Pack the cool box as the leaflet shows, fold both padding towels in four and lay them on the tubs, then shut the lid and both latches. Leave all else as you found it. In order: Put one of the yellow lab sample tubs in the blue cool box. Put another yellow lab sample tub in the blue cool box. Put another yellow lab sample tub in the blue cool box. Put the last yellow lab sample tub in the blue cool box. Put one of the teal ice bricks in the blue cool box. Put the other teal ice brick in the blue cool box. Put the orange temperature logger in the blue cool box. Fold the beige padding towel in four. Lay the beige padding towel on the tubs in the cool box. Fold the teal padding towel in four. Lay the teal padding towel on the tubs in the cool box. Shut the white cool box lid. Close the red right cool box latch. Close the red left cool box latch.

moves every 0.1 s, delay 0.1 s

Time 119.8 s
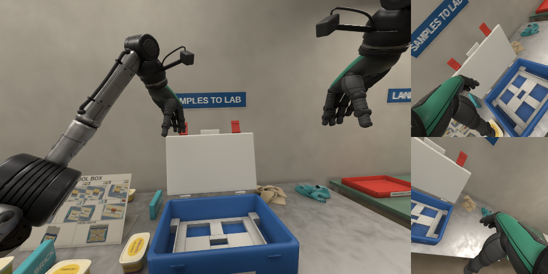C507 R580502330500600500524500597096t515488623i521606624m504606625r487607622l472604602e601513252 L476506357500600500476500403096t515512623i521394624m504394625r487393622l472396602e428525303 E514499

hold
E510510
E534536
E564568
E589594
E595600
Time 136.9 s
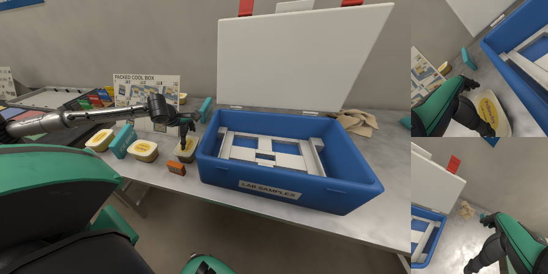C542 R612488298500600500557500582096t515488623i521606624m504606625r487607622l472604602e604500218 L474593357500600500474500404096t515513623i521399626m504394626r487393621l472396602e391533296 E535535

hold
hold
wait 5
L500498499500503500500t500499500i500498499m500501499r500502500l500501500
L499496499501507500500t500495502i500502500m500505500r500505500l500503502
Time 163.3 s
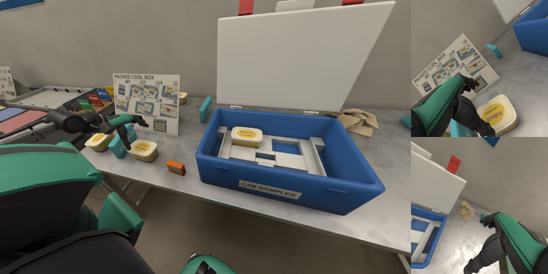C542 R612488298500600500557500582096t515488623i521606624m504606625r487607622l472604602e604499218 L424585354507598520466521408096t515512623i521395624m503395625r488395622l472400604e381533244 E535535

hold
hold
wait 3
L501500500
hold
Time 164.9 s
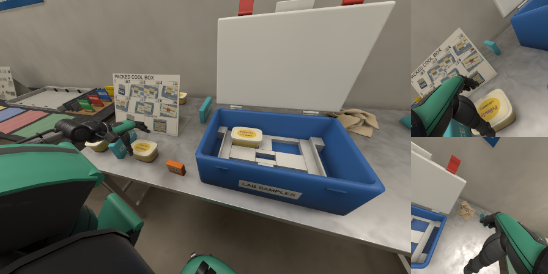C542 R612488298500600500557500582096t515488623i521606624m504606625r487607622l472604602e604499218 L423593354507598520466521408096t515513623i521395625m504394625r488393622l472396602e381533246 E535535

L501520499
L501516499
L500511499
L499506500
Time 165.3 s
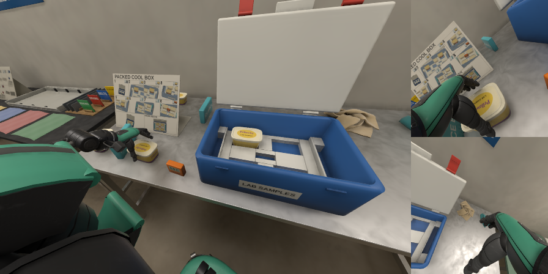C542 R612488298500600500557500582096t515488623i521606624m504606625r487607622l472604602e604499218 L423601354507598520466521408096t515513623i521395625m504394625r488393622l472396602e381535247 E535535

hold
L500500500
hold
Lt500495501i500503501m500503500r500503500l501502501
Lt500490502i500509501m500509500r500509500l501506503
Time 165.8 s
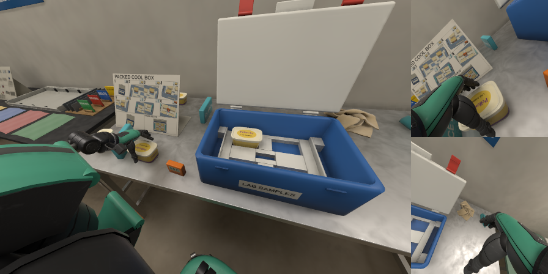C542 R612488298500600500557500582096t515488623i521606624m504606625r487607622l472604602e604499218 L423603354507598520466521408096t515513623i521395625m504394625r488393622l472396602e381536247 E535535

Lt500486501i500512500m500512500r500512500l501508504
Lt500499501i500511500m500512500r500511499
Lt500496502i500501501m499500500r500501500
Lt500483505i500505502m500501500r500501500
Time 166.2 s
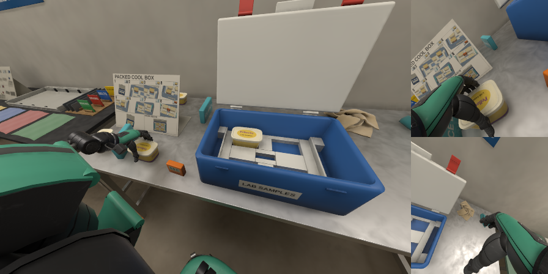C542 R612488298500600500557500582096t515488623i521606624m504606625r487607622l472604602e604499218 L423603354507598520466521408093t515510622i521402625m504403625r488402622l473403606e381536247 E535535

Lt500472503i500507502m500501500r500502500
Lt500474503i499512502m500505501r500503500
Lt500478501i499516502m500508501r500505501l500501501
Lt499482500i500518501m500509500r500507501
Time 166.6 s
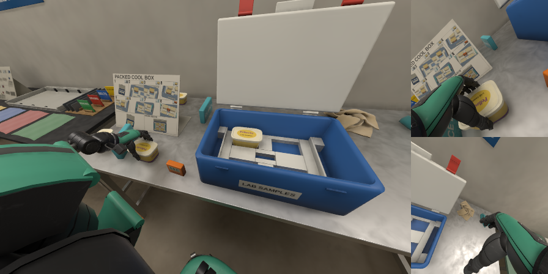C542 R612488298500600500557500582096t515488623i521606624m504606625r487607622l472604602e604499218 L423603354507598520466521408081t516498626i521402626m504403625r487402621l473404607e381536247 E535535

hold
hold
Li500514502
hold
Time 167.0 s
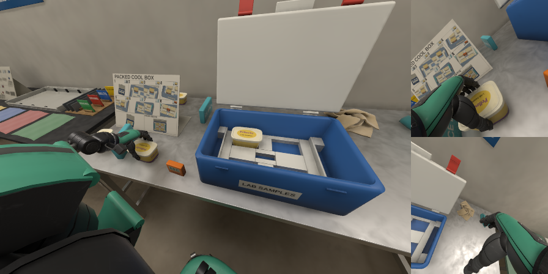C542 R612488298500600500557500582096t515488623i521606624m504606625r487607622l472604602e604499218 L423603354507598520466521409079t515499626i521405626m504406625r487405622l473407608e381536247 E535535

hold
L499489499
L499478498e501494492
L500463499e501492489
L502453498e502491490
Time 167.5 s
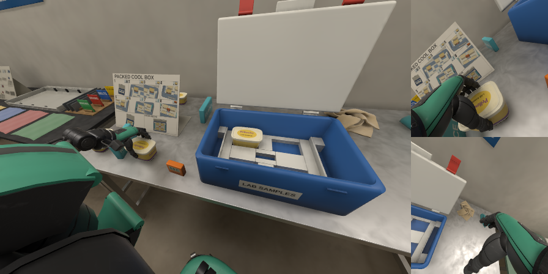C542 R612488298500600500557500582096t515488623i521606624m504606625r487607622l472604602e604499218 L423597353507598520466521408079t515499626i521405627m504406626r487405622l473407608e381534246 E535535

L508447498e501491493
L517450497
L527456499501499499500
L536463501
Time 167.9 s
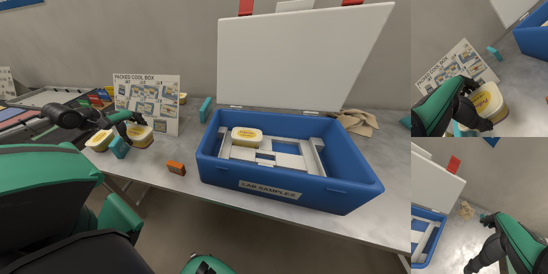C542 R612488298500600500557500582096t515488623i521606624m504606625r487607622l472604602e604499218 L428577352507598520466521408079t515499626i521405627m504406626r487405622l473407608e381531243 E535535

L541469502
L543474501e498499531
L544482500500499500500e499500535
L546488500e500500540
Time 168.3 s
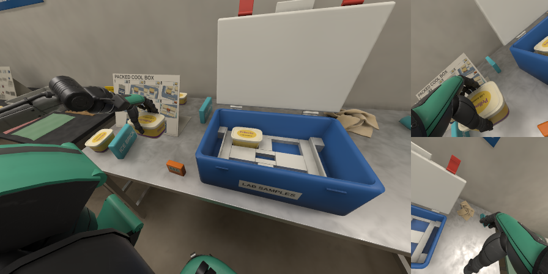C542 R612488298500600500557500582096t515488623i521606624m504606625r487607622l472604602e604499218 L444566353507598521467522408079t515499626i521405627m504406626r487405622l473407608e380529252 E535535

L548492500500499500500
L548493500
L549495500
L551496499500499500500
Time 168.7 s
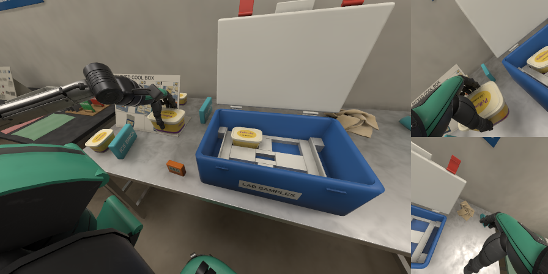C542 R612488298500600500557500582096t515488623i521606624m504606625r487607622l472604602e604500218 L464563353507598520468522408079t515499626i521405627m504406626r487405622l473407608e381529270 E535535

L551496498
L550496497
L550496497
L550498498500499500500
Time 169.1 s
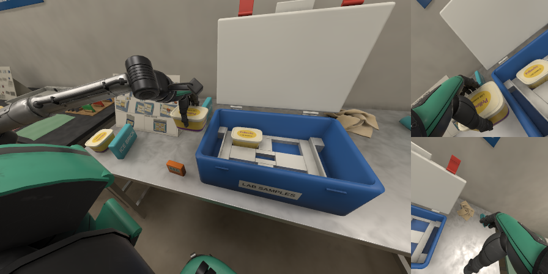C542 R612488298500600500557500582096t515488623i521606624m504606625r487607622l472604602e604500218 L485562353507598520469522407079t515499626i521405627m504406626r487405622l473407608e390531294 E535535

L550498499
L551498499501499500500
L551498498501499500500e550507539
L550498496
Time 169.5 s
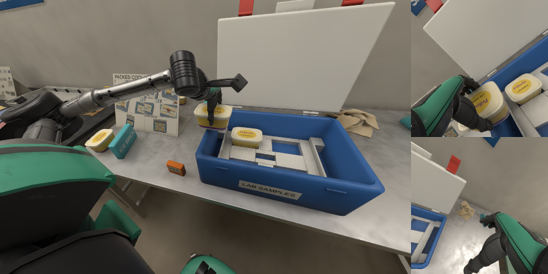C542 R612488298500600500557500582096t515488623i521606624m504606625r487607622l472604602e604500218 L505562352506598521471522407079t515499626i521405627m504406626r487405622l473407608e408536315 E535535

L549496496500499500500
L549498495
L548499495
L547500494
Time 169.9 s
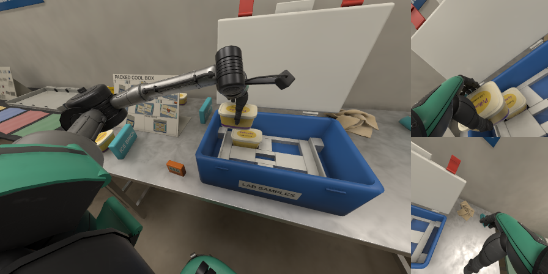C542 R612488298500600500557500582096t515488623i521606624m504606625r487607622l472604602e604500218 L526562351506598520472521406079t515499626i521405627m504406626r487405622l473407608e430538327 E535535

L547500493501500499500t499481501i499513501m500505500r501505500e550499508
L548501492e550497505
L549501492e551498501
L549502493e549499498
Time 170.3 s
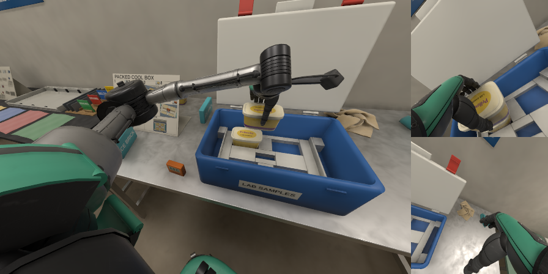C542 R612488298500600500557500582096t515488623i521606624m504606625r487607622l472604602e604499218 L546562349506598521472521406079t515499626i521406627m504406626r488405622l473407608e450538331 E535535

L549504493e546499495
L547508492e545501492
L542515495e539504490
L534524498e530509490
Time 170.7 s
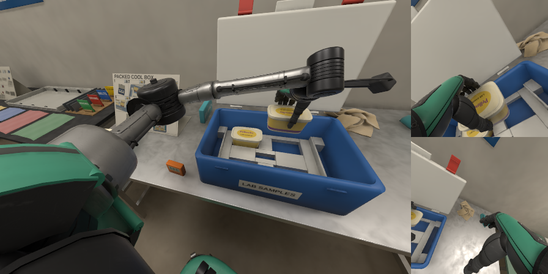C542 R612488298500600500557500582096t515488623i521606624m504606625r487607622l472604602e604499218 L566565346506598521472522406079t515499626i521406626m504406626r488405622l473407608e470538329 E535535

L523536500e517515493
L513542500e509518495
L504539501e502517497
L500528501e498512499
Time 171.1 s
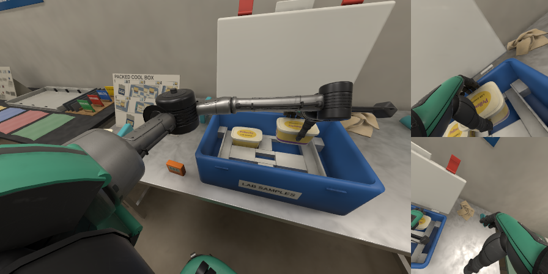C542 R612488298500600500557500582096t515488623i521606624m504606625r487607622l472604602e604499218 L575581346506598521472522407079t515499626i521406626m504406626r488405622l473407608e479543325 E535535

L498515501
hold
L499498500
hold
hold
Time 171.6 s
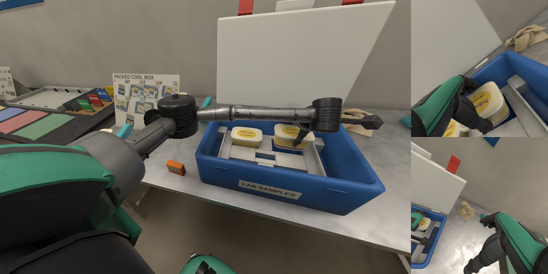C542 R612488298500600500557500582096t515488623i521606624m504606625r487607622l472604602e604499218 L574586346507598521472522407079t515499626i521406626m504406626r488405622l473407608e479546325 E535535

hold
hold
L499498499
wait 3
L500502501
L501505503
L502507504
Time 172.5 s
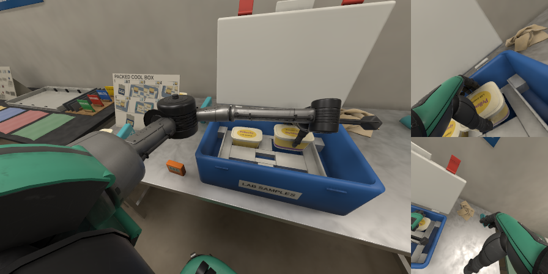C542 R612488298500600500557500582096t515488623i521606624m504606625r487607622l472604602e604499218 L574587346506598521472522407079t515499626i521406626m504406626r488405622l473407608e479547325 E535535

L503505504501501500500
hold
L500500502
hold
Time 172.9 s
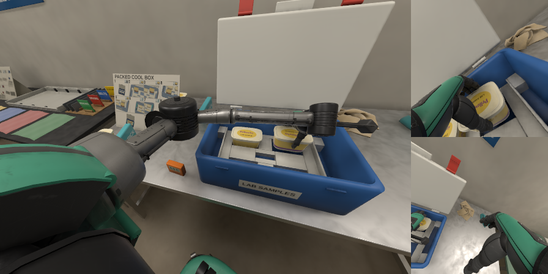C542 R612488298500600500557500582096t515488623i521606624m504606625r487607622l472604602e604499218 L575589348507597522471523407079t515500625i521406627m503407626r488406622l473407608e479548325 E535535

hold
L500500502
L499501502
L499503502
L499504502t499481501m501504500r500505501
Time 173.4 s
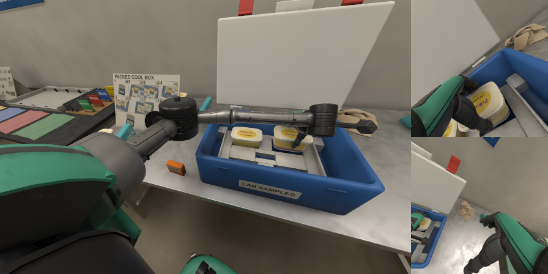C542 R612488298500600500557500582096t515488623i521606624m504606625r487607622l472604602e604499218 L575590348507597522471523407079t515500625i521406627m504407626r488406622l473407608e479548325 E535535

L499505502
L499505502
L499505502
L500505502
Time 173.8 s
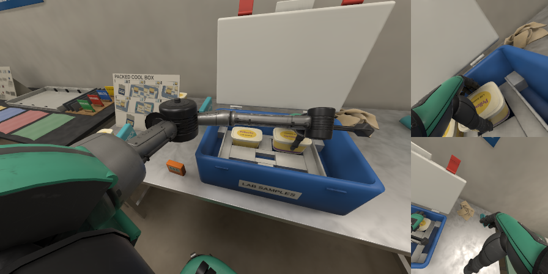C542 R612488298500600500557500582096t515488623i521606624m504606625r487607622l472604602e604499218 L575592348507597522471523407079t515500625i521406627m504407626r487406622l473407608e479549325 E535535

L500507501
L500509501
L500499501
hold
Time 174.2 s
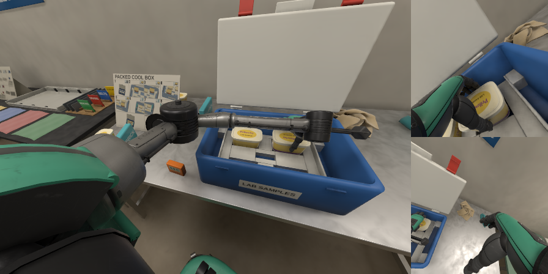C542 R612488298500600500557500582096t515488623i521606624m504606625r487607622l472604602e604499218 L575595348507597522471523407079t514500625i521406626m504407626r487406622l473407608e479550324 E535535

hold
hold
hold
hold
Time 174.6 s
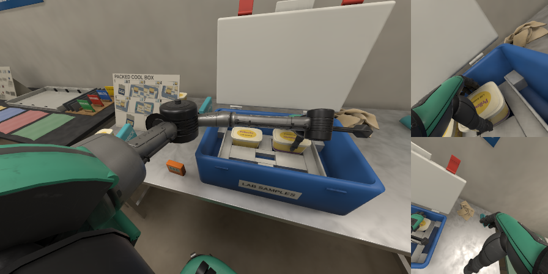C542 R612488298500600500557500582096t515488623i521606624m504606625r487607622l472604602e604499218 L575593348507597522471523407079t514500625i521406627m504407626r487406622l473407608e479550324 E535535

hold
L500498501
L500500501
L500502500
L500504500
L500506501500499500500
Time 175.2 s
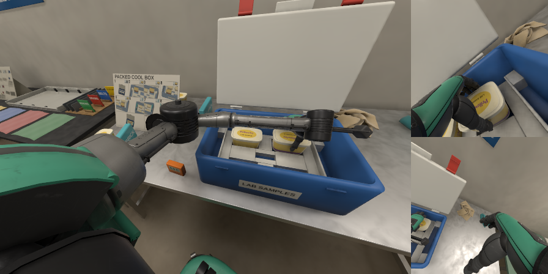C542 R612488298500600500557500582096t515488623i521606624m504606625r487607622l472604602e604499218 L575593348507597522472524407079t514500625i521406627m504407626r487406622l473407608e479550324 E535535

L499506501
L499505501
L499505501
L500506500
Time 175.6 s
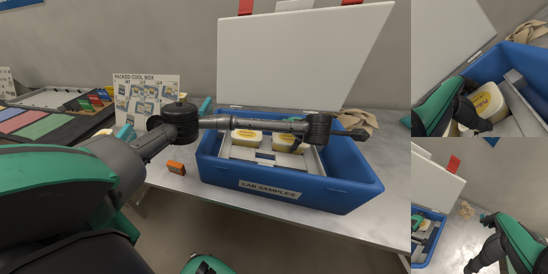C542 R612488298500600500557500582096t515488623i521606624m504606625r487607622l472604602e604499218 L575596348507597523472524407079t514500625i521406627m504407626r488406622l473407608e479551324 E535535

L500507500
L499506500
L499505500t501481501r500504500
hold
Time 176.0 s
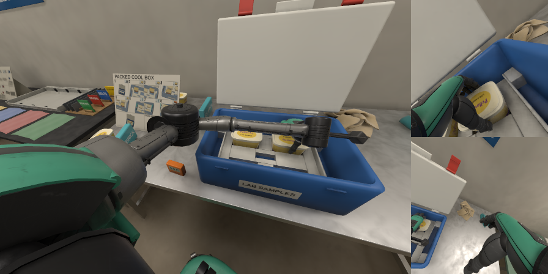C542 R612488298500600500557500582096t515488623i521606624m504606625r487607622l472604602e604499218 L575597348507597524472525407078t514499625i521406626m504407626r488405622l473407608e480552324 E535535

hold
L500499500499500500500
hold
hold
hold
